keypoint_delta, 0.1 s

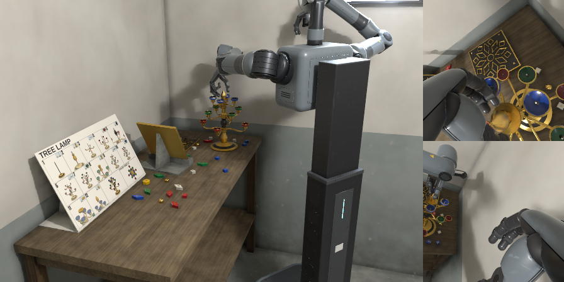R 469 168 2089, -1 100 0, -64 -1 77, 58, tips 17 10 123, 27 84 124, 6 84 124, -13 40 66. L 52 485 2154, 41 90 -13, 90 -42 -11, 41, tips 17 -18 123, 26 -76 124, 6 -76 125, -13 -40 66. Base. Camera 810, -1 34 94, 100 2 0

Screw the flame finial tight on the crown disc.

R500500500497500504503500497t500501500i500499500m500500500r500500500 L498501473496502577510498525t501501500i500500500m500501500r500500500 B500500500
